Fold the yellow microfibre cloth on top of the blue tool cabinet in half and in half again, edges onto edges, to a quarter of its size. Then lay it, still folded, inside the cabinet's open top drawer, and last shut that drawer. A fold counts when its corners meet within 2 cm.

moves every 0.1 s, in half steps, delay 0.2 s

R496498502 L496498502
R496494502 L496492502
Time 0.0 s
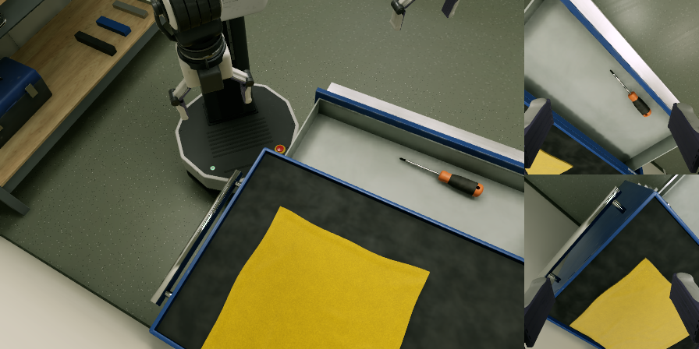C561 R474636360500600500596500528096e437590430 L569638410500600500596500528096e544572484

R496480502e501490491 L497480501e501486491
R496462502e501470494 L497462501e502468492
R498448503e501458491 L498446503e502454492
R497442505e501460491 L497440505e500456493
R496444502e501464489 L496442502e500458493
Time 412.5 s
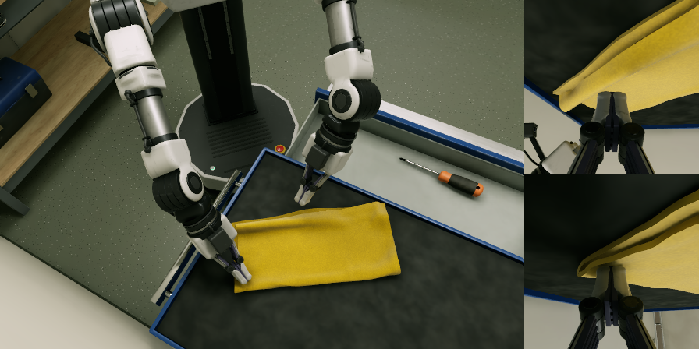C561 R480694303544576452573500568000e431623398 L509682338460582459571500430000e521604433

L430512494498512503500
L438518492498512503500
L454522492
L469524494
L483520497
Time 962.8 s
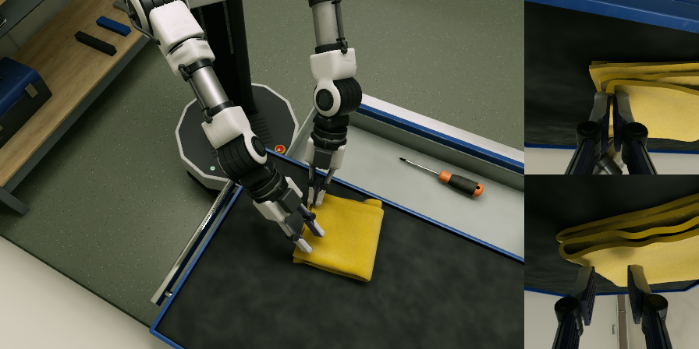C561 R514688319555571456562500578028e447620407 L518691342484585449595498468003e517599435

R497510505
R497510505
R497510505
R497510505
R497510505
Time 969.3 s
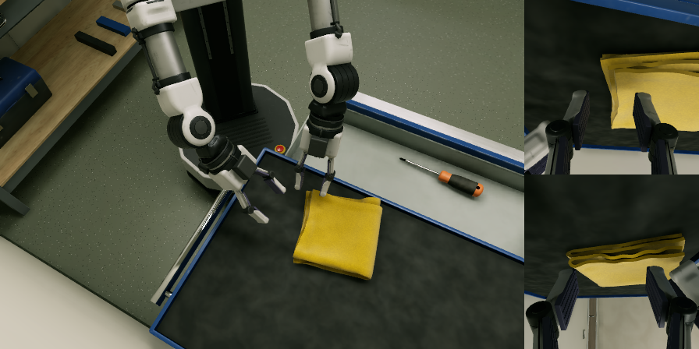C561 R493682336560574468546501589060e438594413 L516685347484587453594499467039e514593437

R459496539502488504500
R472498528501490503500 L504498505503500499500
R487500515
R493500508
R498498503502500501500
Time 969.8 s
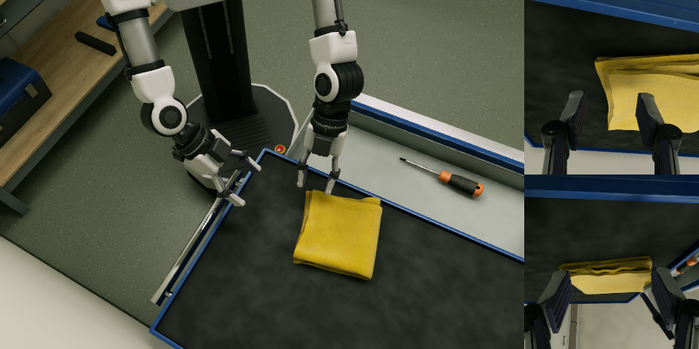C561 R482681346560576476537500593070e432586415 L518685347485588455594500467044e515593437

L500498504
hold
hold
hold
hold
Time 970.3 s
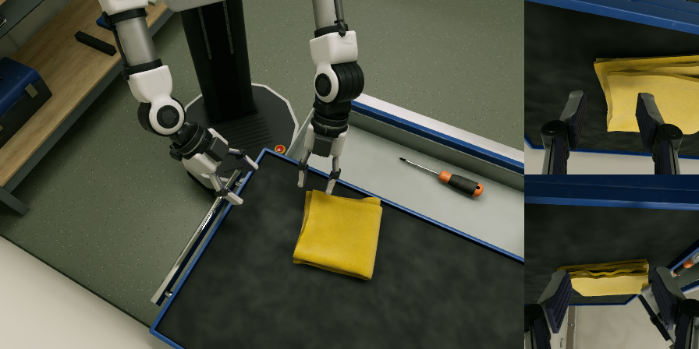C561 R482682346560576477536500593070e431586415 L518685347485588456594500467044e515593437

R502500501
hold
hold
R501498503
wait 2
L498496492499500497500
L495494481499498495504
L493494468496498491500
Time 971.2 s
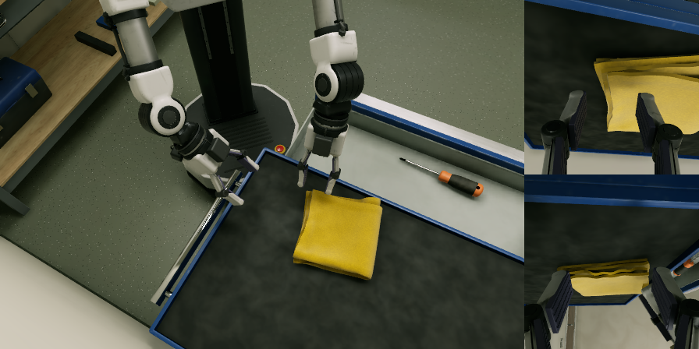C561 R482682346560576477536500593070e431586414 L518685347485588456594500467044e515593437

L494494462495496488505
L493496459496496486500
L492496458496496486500
L492502458496496486500
L492506458496496486500
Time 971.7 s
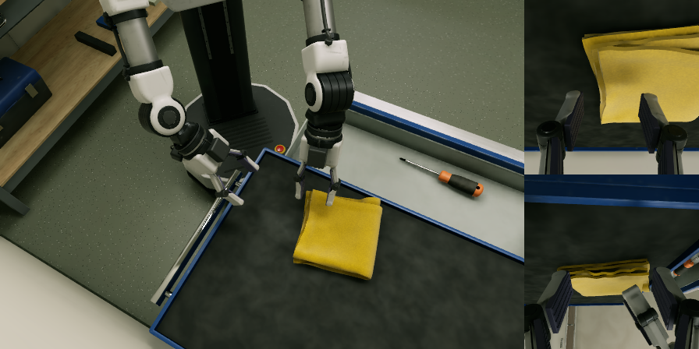C561 R482682346560577477537500593070e431586414 L517684339493589454595492469050e513599435

L489512459498496487500
L490514462497496489500
L494512471496496491500
L497506482497498494500
L499502495498498496500
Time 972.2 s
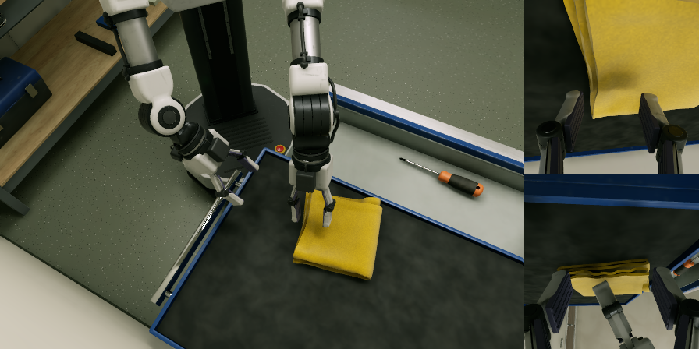C561 R482682346560576477537500593070e431586414 L514686328504588453594481472050e511614429

L499500502
L500498504498500499500
hold
hold
hold
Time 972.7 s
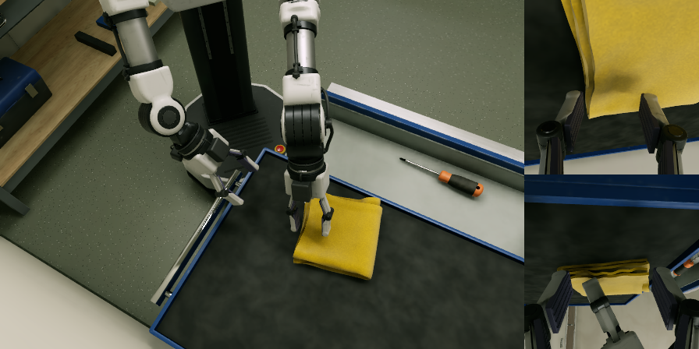C561 R482682346560576477536500593070e431586414 L514687325507588452594478474050e511619428

hold
L500498507
L502498508
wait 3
L499502509
L500508516
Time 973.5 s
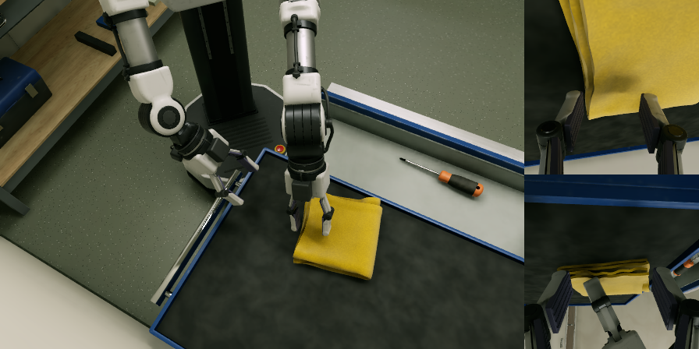C561 R482682346560576477536500593070e431586414 L514688325507587452594478474050e511619428

L501510519
L501510519
L499506513
hold
hold
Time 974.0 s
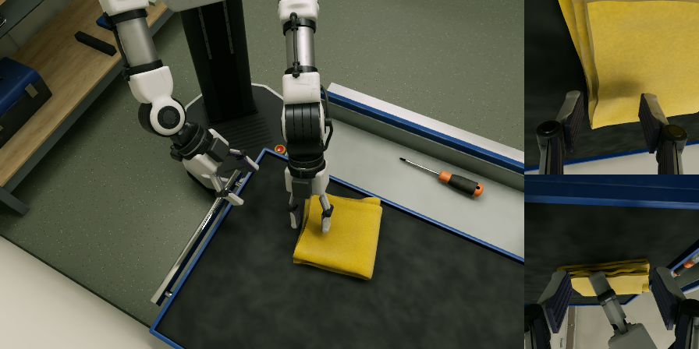C561 R482682346560576477536500593070e431586414 L514690328507587452594478474050e510616429

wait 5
L499500502
L499506502
L500510504
L501510505
L501510505
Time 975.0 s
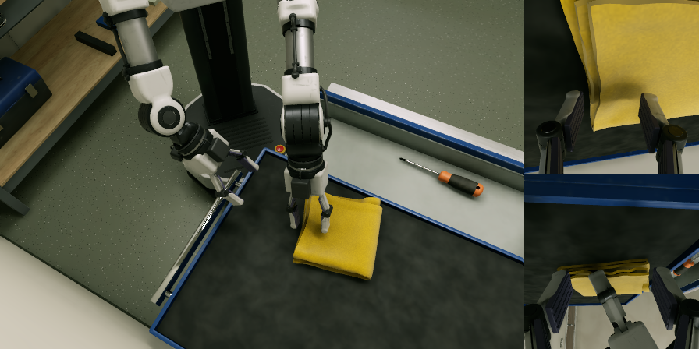C561 R482682346560576477536500593070e431586414 L514691328507588452594478474050e510616429

L500510504
L500510504
L500510504
L500510504
hold
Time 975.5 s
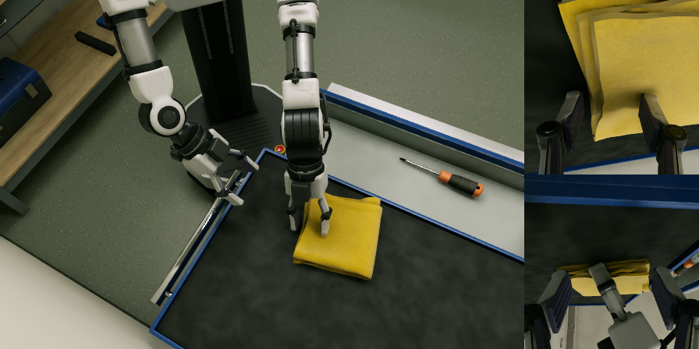C561 R482682346560576477536500593070e431586414 L514694328507588452594478474050e510618429

L500498504
hold
hold
hold
hold
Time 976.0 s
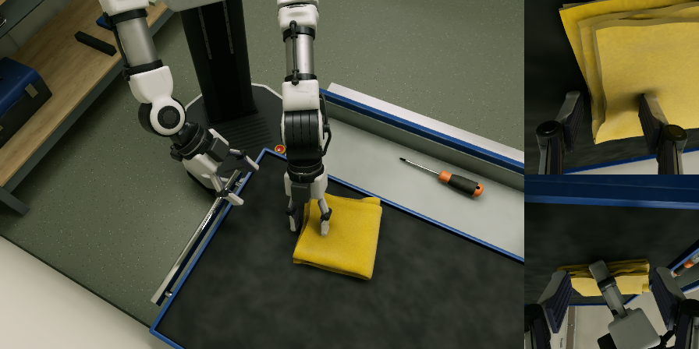C561 R482682346560576477536500593070e431586414 L514695328507587452594478474050e510618428

hold
L500500504
L501502505500500500491
L505502503
L511502501500500500486
L512502500
L512500500500498500490
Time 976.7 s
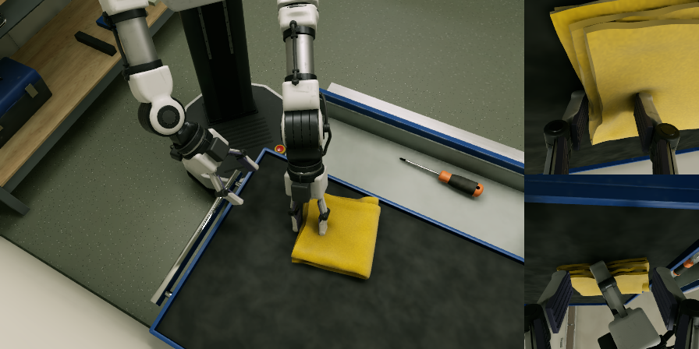C561 R482682346560576477536500593070e431586414 L514695328507587452594478474038e510618428

L512500500
L512500502500500500490
L512498502
L511498501499500502491
L508498502502500501492
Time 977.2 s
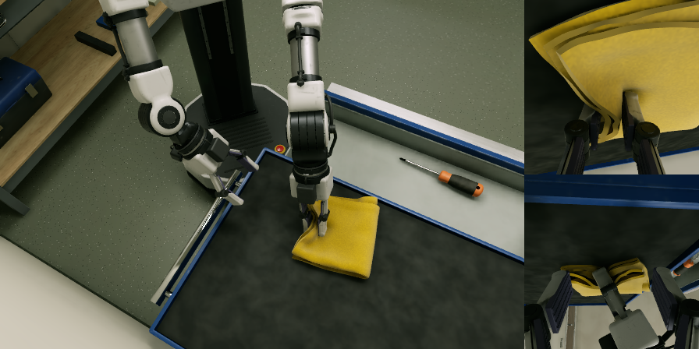C561 R482682346560576477536500593070e431586414 L517694327508587452594477474017e512620428

L505500503502500501494
L502500504500500500494
L501502505500500500494
L501500505500500500494
L501502505500500500494
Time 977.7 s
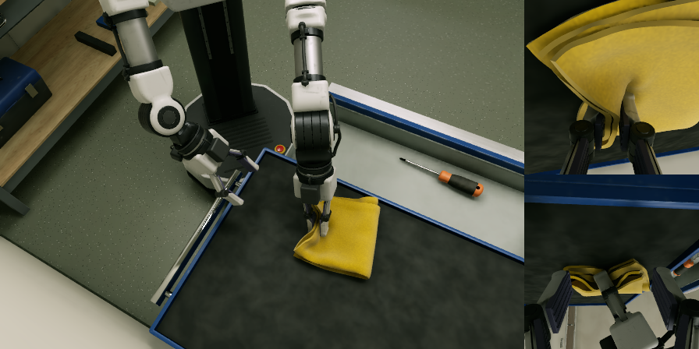C561 R482682346560576477536500593070e431586414 L518694327507588452594478474011e513620428

hold
hold
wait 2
L502494504
L505484503
L508474502
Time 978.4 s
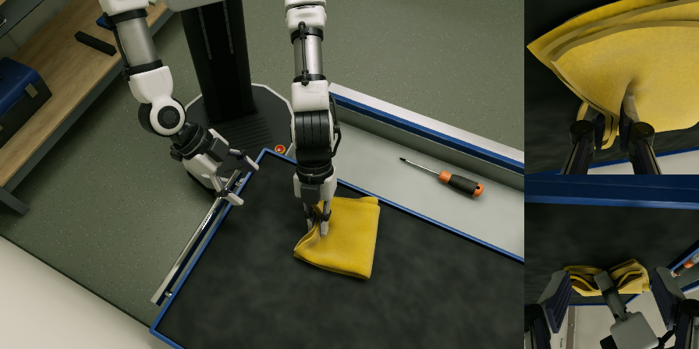C561 R482682346560576477536500593070e431586414 L518694327507588452594478474011e513620428

L508468502
L508464502
L507464504
L507472504
L505480503
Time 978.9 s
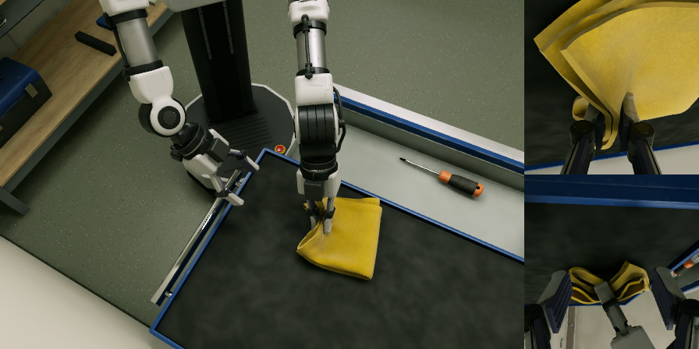C561 R482682346560576477536500593070e431586414 L520688326507588452594478474011e514617428

hold
hold
hold
hold
L499496506
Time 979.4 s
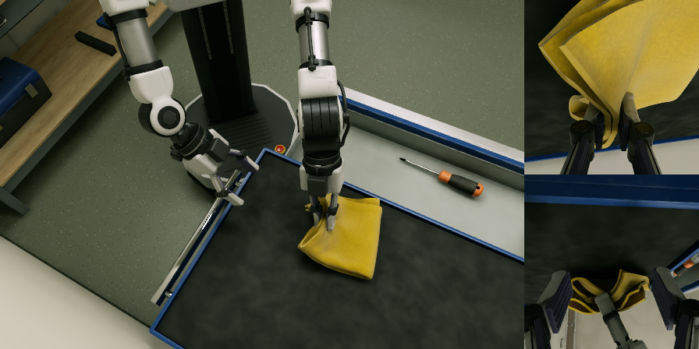C561 R482682346560576477536500593070e431586414 L521684326507588452594478474011e514616429

R498496503500500500506 L503490506
R494492506 L511480504498502503500
R489488507500500500514 L520468502496502507500
R486484508 L527458502494502510500
R483480509500500500510 L529452505494504510500
R481478512 L531448506493504512500
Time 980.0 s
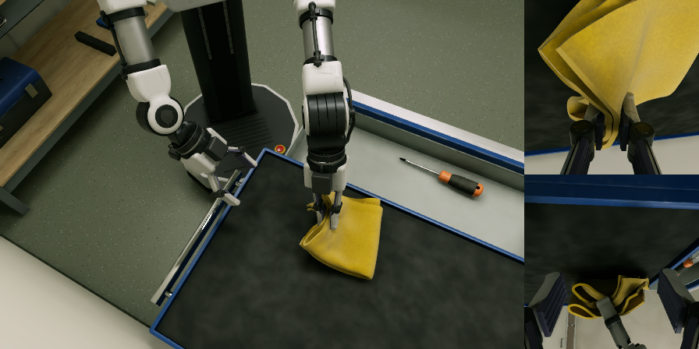C561 R481681346560576477537500593083e430585415 L523681326505587451594480474011e516613429

R476472518499498502504 L528448507496504511500
R469464526501496503500 L526448510498502512500
R463460532501494505500 L523450513499502511500
R460458537501492505500 L518454517498502508500
R461458540501492505500 L512458519498502508500
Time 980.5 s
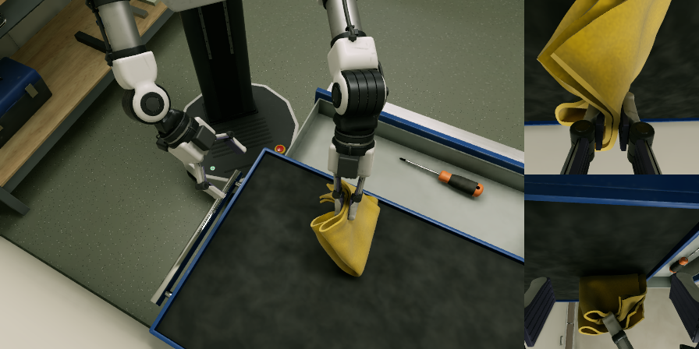C561 R475675349560577477536500593096e426579418 L530669326496585448595487472011e523606432

R461458540501492505500 L512458519499502509500
R464460544503490506500 L516462525500502507500
R467466550503490506500 L518466533503502506500
R468474560502490504500 L521468544504504505500
R472484569501488503500 L525472558508508502500
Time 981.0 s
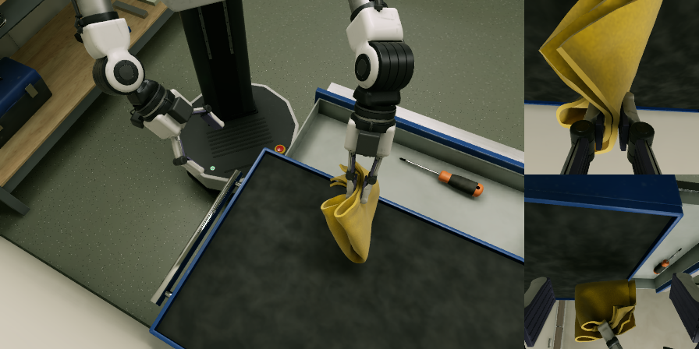C561 R466665358558580482529501596096e418568425 L534659330489584447595494471010e527598436

R478494575502486501500 L525478569511510501500
R484502576502486501500 L526484575512510500500
R489506576502486501500 L528490576514510499500
R490510577500486500500 L526494575514510499500
R493512577500488500500 L525498574513510498500
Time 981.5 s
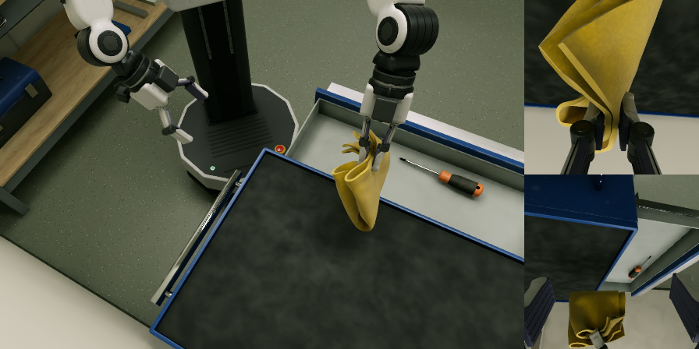C561 R459661374558581488520500598096e412560434 L540653343485587452594497465010e530585444

R495516573500492500500 L522504570510508499500
R500516569502492501500 L521510567508506498500
R503520566502492501500 L521514565506506497500
R504522565502492501500 L522516563506508497500
R505522567500494500500 L519518564506508497500
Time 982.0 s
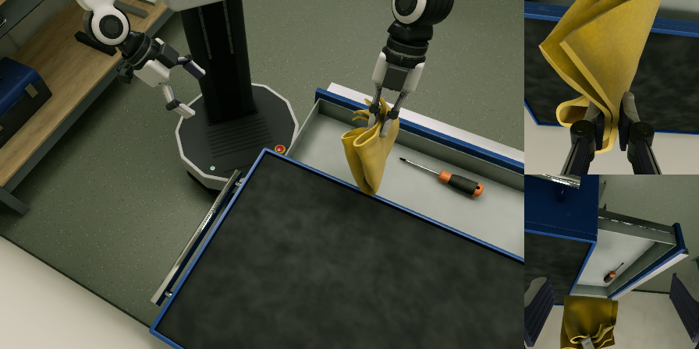C561 R457665392559581493512501599096e414557441 L546653360483590461591500459010e535575453

R503518559500494500500 L517514556506506497500
R502514545 L512510544506504497500
R501508526 L507506525
R499502511 L501504510503502499500
hold
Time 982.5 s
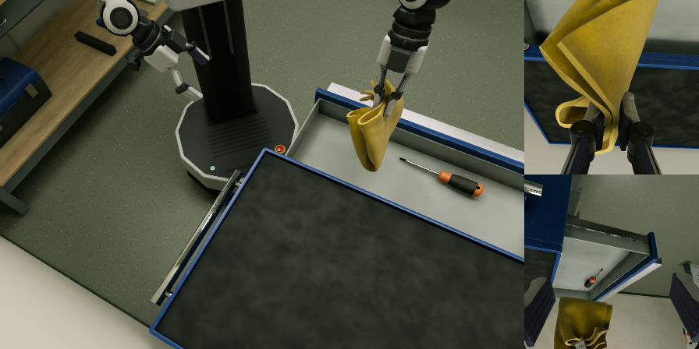C561 R459670406558581495507501600096e423556446 L550657374483592465589499454010e539569460

hold
L496496502
hold
hold
R499500502
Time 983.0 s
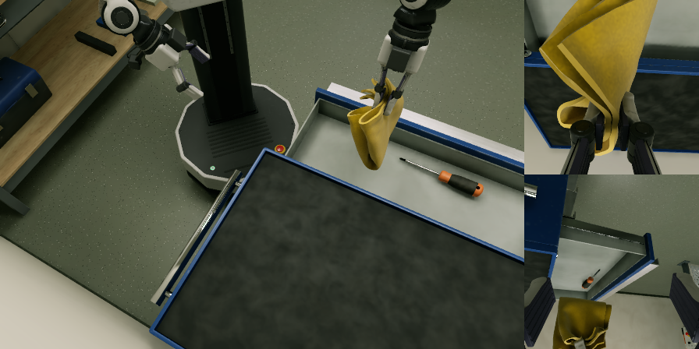C561 R459670407559581496507500600096e424556447 L551658375483593467589500454010e540569460

hold
L497498501
hold
hold
hold
